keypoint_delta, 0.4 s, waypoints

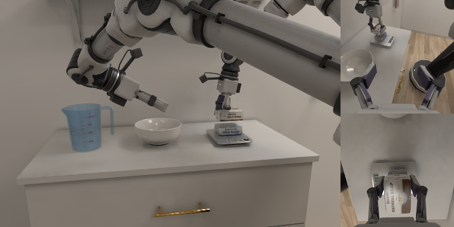R 184 241 978, -18 98 -3, -14 0 99, 60. L -33 150 733, 79 50 35, 41 0 -91, 96. Camera 334, 0 23 97, 100 1 0

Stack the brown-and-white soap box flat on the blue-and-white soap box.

R502522501498499510501499491 L500500500
